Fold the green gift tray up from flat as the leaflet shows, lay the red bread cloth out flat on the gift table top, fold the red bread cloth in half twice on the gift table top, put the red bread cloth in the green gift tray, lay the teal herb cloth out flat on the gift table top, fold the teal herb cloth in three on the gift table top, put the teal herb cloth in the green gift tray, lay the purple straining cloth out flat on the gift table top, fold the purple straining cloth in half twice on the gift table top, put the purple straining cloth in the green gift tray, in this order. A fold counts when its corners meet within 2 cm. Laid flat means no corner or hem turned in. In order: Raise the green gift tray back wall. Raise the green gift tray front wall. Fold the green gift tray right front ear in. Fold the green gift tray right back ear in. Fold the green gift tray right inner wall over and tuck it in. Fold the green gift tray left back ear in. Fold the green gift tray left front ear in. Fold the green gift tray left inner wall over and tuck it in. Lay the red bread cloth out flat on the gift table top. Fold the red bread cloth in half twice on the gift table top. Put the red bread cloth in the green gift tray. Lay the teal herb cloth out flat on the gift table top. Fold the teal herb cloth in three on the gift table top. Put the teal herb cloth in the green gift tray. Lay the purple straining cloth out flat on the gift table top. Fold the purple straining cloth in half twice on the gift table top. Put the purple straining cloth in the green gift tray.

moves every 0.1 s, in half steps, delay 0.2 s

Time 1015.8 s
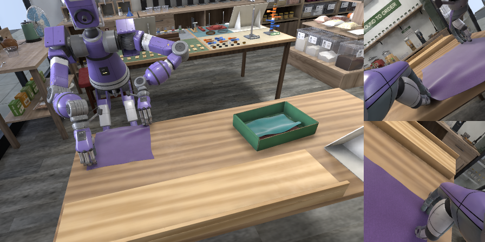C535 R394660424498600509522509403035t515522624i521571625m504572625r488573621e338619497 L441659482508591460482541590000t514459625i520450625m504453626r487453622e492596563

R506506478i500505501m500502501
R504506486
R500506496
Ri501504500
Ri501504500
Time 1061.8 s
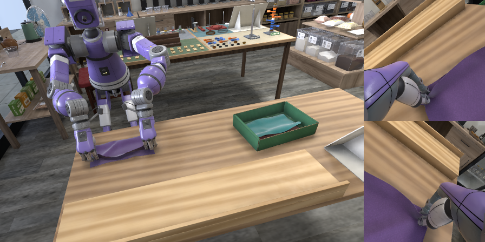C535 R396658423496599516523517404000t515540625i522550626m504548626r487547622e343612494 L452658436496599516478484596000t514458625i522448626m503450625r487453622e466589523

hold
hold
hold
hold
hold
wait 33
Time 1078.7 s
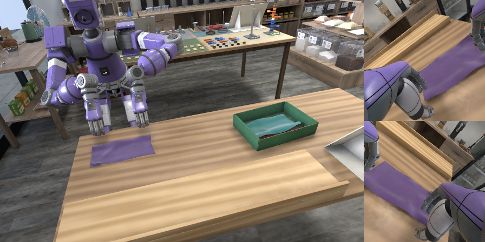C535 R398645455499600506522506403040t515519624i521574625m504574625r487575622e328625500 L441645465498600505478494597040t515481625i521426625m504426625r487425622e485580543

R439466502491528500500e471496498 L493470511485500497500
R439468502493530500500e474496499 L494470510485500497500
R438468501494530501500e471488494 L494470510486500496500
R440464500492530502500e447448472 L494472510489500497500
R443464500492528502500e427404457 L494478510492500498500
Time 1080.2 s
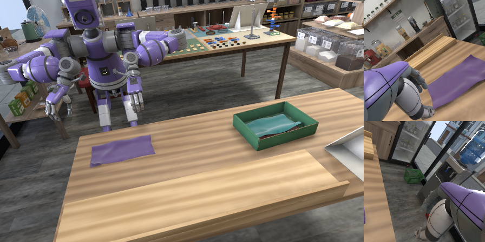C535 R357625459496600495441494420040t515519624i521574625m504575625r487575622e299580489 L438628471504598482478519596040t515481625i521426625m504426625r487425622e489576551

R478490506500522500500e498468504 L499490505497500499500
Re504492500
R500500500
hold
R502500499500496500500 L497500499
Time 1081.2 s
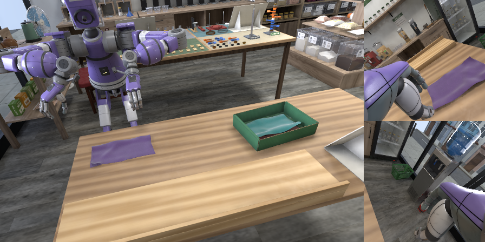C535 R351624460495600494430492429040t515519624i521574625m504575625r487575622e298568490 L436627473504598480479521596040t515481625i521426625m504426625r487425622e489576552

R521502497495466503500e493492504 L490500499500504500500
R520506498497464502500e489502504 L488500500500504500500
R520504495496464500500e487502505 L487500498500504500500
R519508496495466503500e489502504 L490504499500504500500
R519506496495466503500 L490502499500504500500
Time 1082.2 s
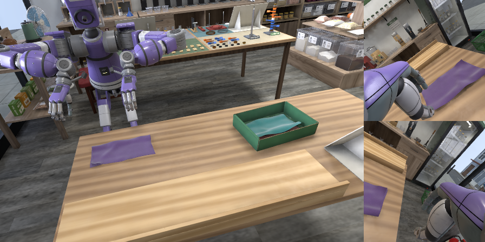C535 R362626458498598483489482402040t515519624i521574625m504575625r487575622e292565493 L431627472503598479486521597040t515481625i521426625m504426625r487425622e488576549

R509502500497470499500 L490502499
R510502501497468499500 L490502499500504500500
R507502500499470498500 L490500499500504500500
R507502500499470498500 L490500499500504500500
R507502500497472499500 L490500499
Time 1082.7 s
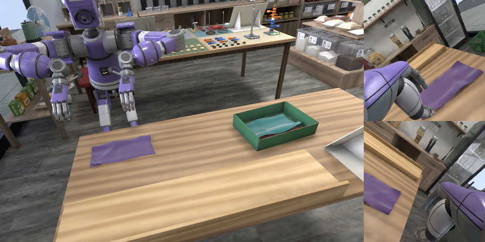C535 R364627458503598481514481403040t515519624i521574625m504575625r487575622e284567497 L428627472502598479489521597040t515481625i521426625m504426625r487425622e487577547

R504502500498482501500 L493502500500502500500
R502500499500494500500
hold
hold
hold
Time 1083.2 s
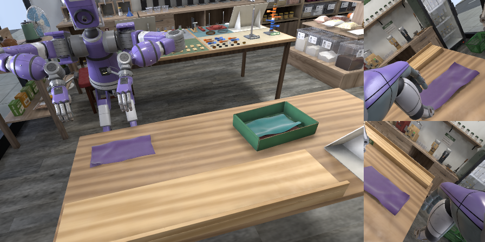C535 R366627458507598481535480409040t515519624i521574625m504575625r487575622e280568499 L426628471502598479492521597040t515481625i521426625m504426625r487425622e487577546

B500496500
B501490500
B502483500
L496498498500500500500 B502477500
B502472501
B503468501
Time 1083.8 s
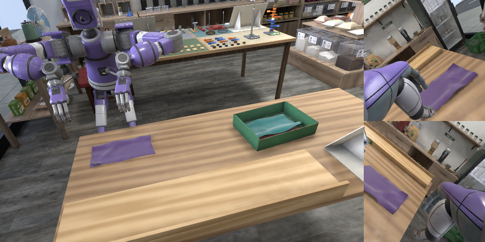C535 R363627457507598481535480409040t515519624i521574625m504575625r487575622e276568498 L423628470502598479492521597040t515481625i521426625m504426625r487425622e483577545

B503466501
B503466500
B503467500
B503470500
B502475501
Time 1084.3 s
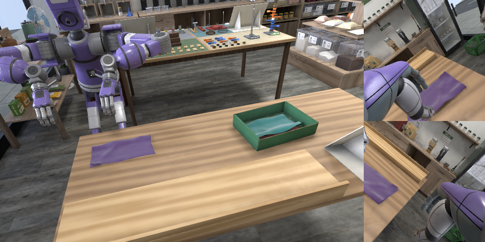C535 R348627452507598481535480409040t515519624i521574625m504575625r487575622e260568493 L408627466502598479491521597040t515481625i521426625m504426625r487425622e467577540

B502480501
B501486500
hold
B500498501
B500498503
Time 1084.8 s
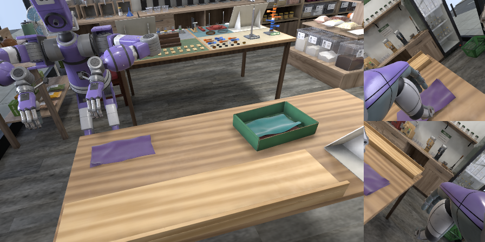C535 R334627448507598481535480409040t515519624i521574625m504575625r487575622e248568489 L394627461502598479491521597040t515481625i521426625m504426625r487425622e455577537

B500496505
B500494508
B500491511
B501489513
B501488515
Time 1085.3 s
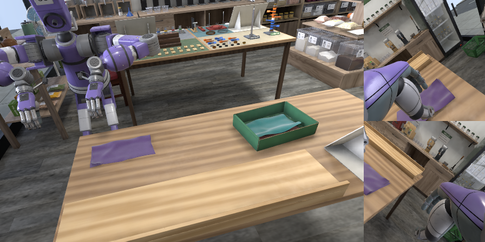C535 R335627447507598481536480409040t515519624i521574625m504575625r487575622e248568487 L394627462502598479490521597040t515481625i521426625m504426625r487425622e454577538

B500486518
B500484520
B500482522
B500480524
B501478526
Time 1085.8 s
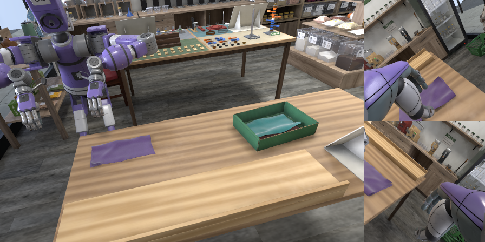C535 R336627446509598481542480412040t515519624i521574625m504575625r487575622e247568480 L395627464503598479484521596040t515481625i521426625m504426625r487425622e450577544

B501476529
B501475531
B501474534
B501472536
B501471537
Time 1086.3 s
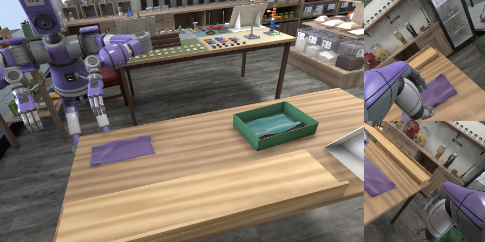C535 R338627443510598482551480416040t515519624i521574625m504575625r487575622e246568468 L395627467505598480474521594040t515481625i521426625m504426625r487425622e441577552

B501469538
B501468540
B501466542
B501465544
B501464544
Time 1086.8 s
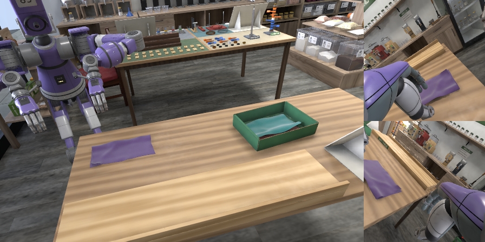C535 R342627440513598484562480424040t515519624i521574625m504575625r487575622e248568453 L395627472508598481461521590040t515481625i521426625m504426625r487425622e429577562

B502464544
B502462547
B502462548
B502461548
B502461549
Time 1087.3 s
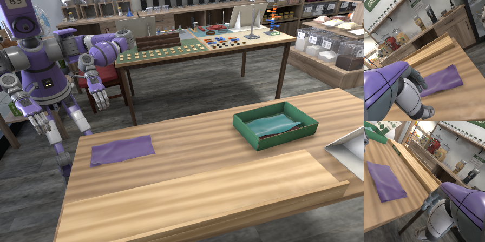C535 R348627438515598486574480436040t515519624i521574625m504575625r487575622e252568434 L394627478511598482447521582040t515481625i521426625m504426625r487425622e413577573

B501460551
B501459552
B502459551
B502459550
L502502499 B502459550
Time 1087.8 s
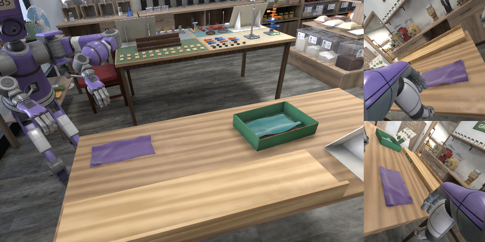C535 R353627436517598489584480449040t515519624i521574625m504575625r487575622e261568414 L392627483514598484434521572040t515481625i521426625m504426625r487425622e392577581

B502459552
B502459551
B502459551
B502459551
B502459551
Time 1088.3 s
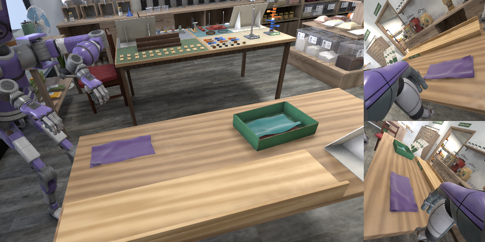C535 R360627435519598493592480468040t515519624i521574625m504575625r487575622e273568396 L388627490517598488420521557040t515481625i521426625m504426625r487425622e371577585

B502461549
B502461550
B502461549
B501462547
B501463545
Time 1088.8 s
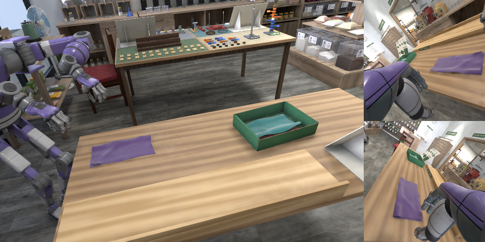C535 R367627436520598497597480485040t515519624i521574625m504575625r487575622e288568381 L384627495519598491411521541040t515481625i521426625m504426625r487425622e349577585

B501464544
B502465544
B502466543
B501467541
B501469539
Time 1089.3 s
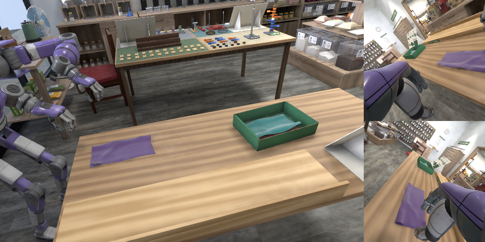C535 R372627437520598500598480502040t515519624i521574625m504575625r487575622e305568370 L380627498520598495405521525040t515481625i521426625m504426625r487425622e329577581

B501470538
B501471536
B501473533
B501474532
B500476531
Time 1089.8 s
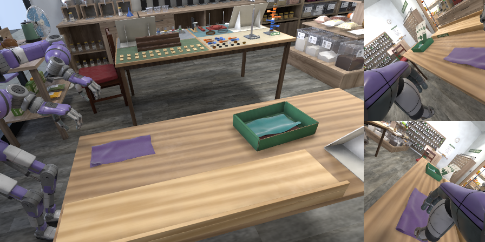C535 R377627439520598503597480516040t515519624i521574625m504575625r487575622e320568363 L375627501521598498403521511040t515481625i521426625m504426625r487425622e314577575

B500478528
B500480525
B501481523
B501483521
B500485519
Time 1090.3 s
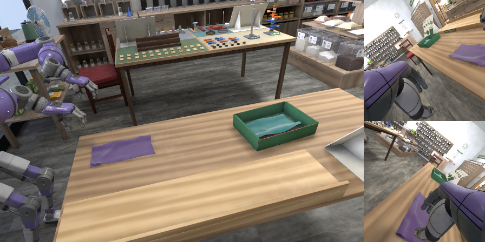C535 R380627441520598505594480527040t515519624i521574625m504575625r487575622e331568359 L372627502521598500402521500040t515481625i521426625m504426625r487425622e302577569

B500487517
B500489514
B500490511
B500493508
B500495506
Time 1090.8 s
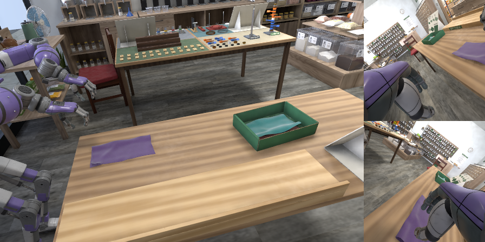C535 R382627443519598507592480533040t515519624i521574625m504575625r487575622e339568358 L369627503521598501402521494040t515481625i521426625m504426625r487425622e296577565

B500497504
hold
B500496501
B500491500
B500485500
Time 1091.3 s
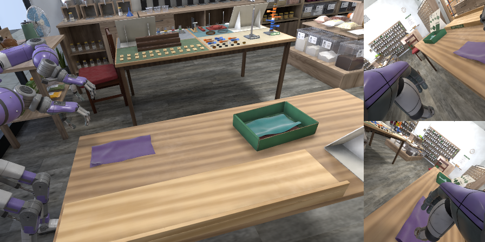C535 R382627443519598507591480535040t515519624i521574625m504575625r487575622e341568357 L369627503521598502403521492040t515481625i521426625m504426625r487425622e294577564

B500479500
B500474500
B500470500
B500468500
B500466500
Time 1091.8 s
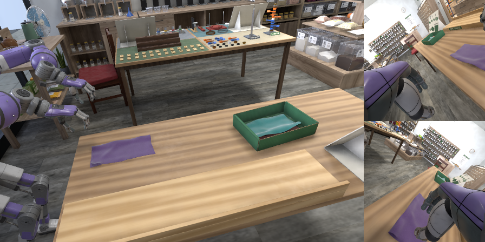C535 R384627436519598507591480535040t515519624i521574625m504575625r487575622e343568349 L370627496521598502403521492040t515481625i521426625m504426625r487425622e296577555

B500464500
B500463500
B500465500
B500468499
B500471500
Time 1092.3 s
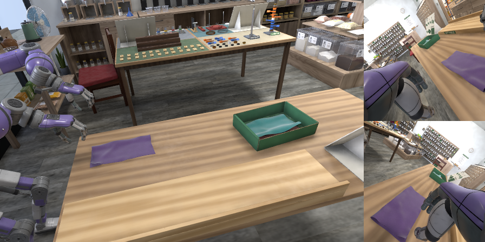C535 R388627418519598507591480535040t515519624i521574625m504575625r487575622e347568330 L374627478521598502403521492040t515481625i521426625m504426625r487425622e300577537

B500475500
B500479500
B500484500
B500490500
hold
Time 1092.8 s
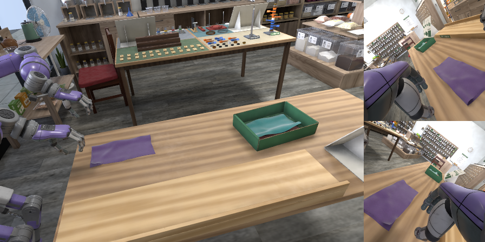C535 R392627403519598507591480535040t515519624i521574625m504575625r487575622e350568316 L378627462521598502403521492040t515481625i521426625m504426625r487425622e303577523

hold
hold
hold
hold
R501522513499494505500 L507520489500506507500
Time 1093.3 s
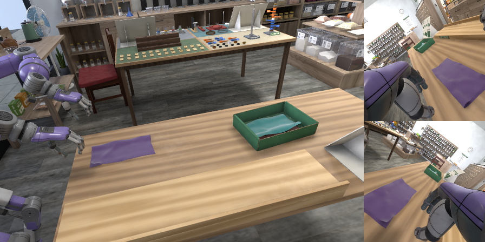C535 R392627400519598507591480535040t515519624i521574625m504575625r487575622e351568313 L379627459521598502403521492040t515481625i521426625m504426625r487425622e304577520

R502542529496488514500 L515542478498512513500
R506552535496486516500 L519552473496514516500
R504552535496486516500 L519552473496514516500
R501550534497486515500e521510536 L516550472497516515500
R503550533497486515500e520508539 L516552472497516515500
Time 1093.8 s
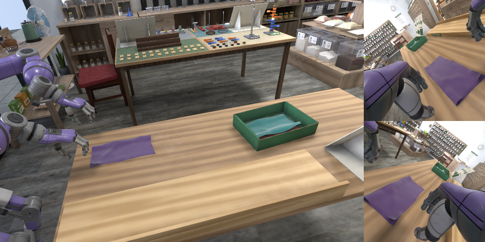C535 R392633403513599506590486540040t515519624i521574625m504575625r487575622e354570318 L381633456515599500401515497040t515481625i521426625m504426625r487425622e308579518

R504552535497486515500 L516552472497514515500
R504552532497486515500 L517550474497514515500
R504552532497486515500 L517550474497514515500e533512472
R503548533496486514500 L517548474496514514500e532510470
R500538521498492508500 L510538485498508508500
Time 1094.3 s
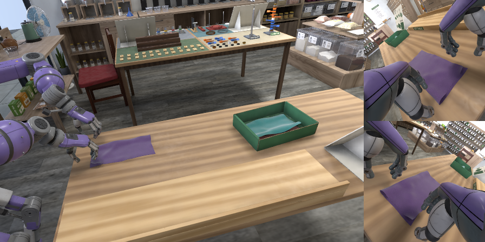C535 R393647412497600503585501552040t515519624i521574625m504575625r487575622e360574328 L385647448499600496401499511040t515481625i521426625m504426625r487425622e316583511

R501530506 L502530496
R499528498500500500500 L499526498
R499524498 L496524498
R489514497 L489516497499500498500
R478506494502500499500 L476508495499500498500
